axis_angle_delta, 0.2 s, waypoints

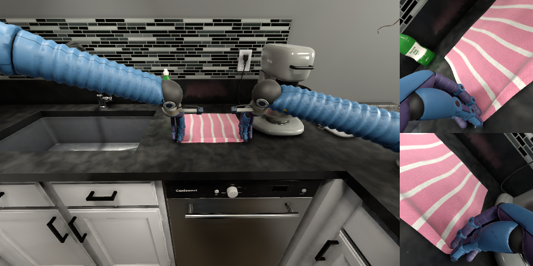R 751 -200 931, -4 1 -100, 100 1 -4, 0, tips 14 31 144, 24 43 143, 6 44 142, -10 42 138. L 745 73 931, -5 0 -100, -100 -1 5, 0, tips 15 -30 144, 23 -43 142, 6 -43 142, -10 -42 137. Camera 148 -2 1313, 86 -1 -51, -1 -100 0

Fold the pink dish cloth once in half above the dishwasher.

right position: 0.1 0.0 1.3; thumb: 0.1 1.8 -0.2; index: -0.3 -0.9 -0.5; middle: 0.0 -0.5 -0.2; ring: 0.0 0.0 0.0
left position: 0.1 0.0 1.3; rotation: -0.06 -1.00 -0.04 0.1; thumb: 0.1 -1.8 -0.1; index: -0.2 0.7 -0.4; middle: -0.1 0.5 -0.3; ring: 0.0 0.0 0.0
